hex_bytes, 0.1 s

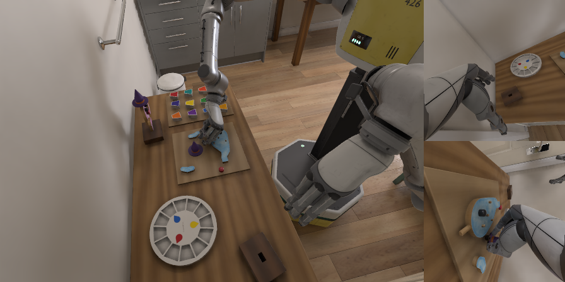R -76 657 552, -62 71 -34, 49 0 -87, 10, tips 15 32 134, 16 69 136, 7 47 81, -11 43 71. L 181 412 192, 0 100 0, 85 0 52, 104, tips 9 10 133, 25 -112 135, 6 -113 135, -11 -113 131. Camera 689, -5 77 63, 100 7 0

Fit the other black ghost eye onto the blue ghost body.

81380380B800800800E63800800800800800800800800800800800800800800800800800800000800800800800800800800800800800800800
